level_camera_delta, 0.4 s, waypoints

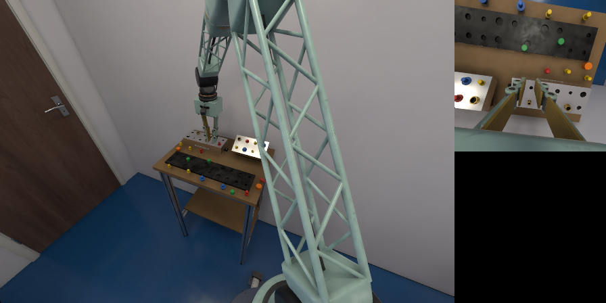R -92 541 787, 1 100 1, -92 0 40, 26. Base. Head -21 39. Camera 1523, 0 63 78, 100 0 0

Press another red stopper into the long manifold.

R436533491499500501497 E500500
